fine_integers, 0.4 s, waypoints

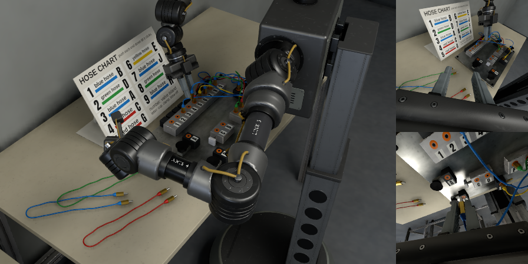R 380 31 196, -44 23 -87, -48 -88 1, 13. L 386 437 328, 30 -81 -50, -94 -34 0, 40. Base. Camera -115 1291 1232, 26 -70 -67, -93 -36 1
37968,3064,19611,-28366,7208,7595,1339,38573,43660,32825,18941,-13307,10954,4048,0,0,0

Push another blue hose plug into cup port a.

37307,7895,12438,-28224,7322,7572,41,38549,43615,32857,18934,-13307,10961,4048,-1,-2,1
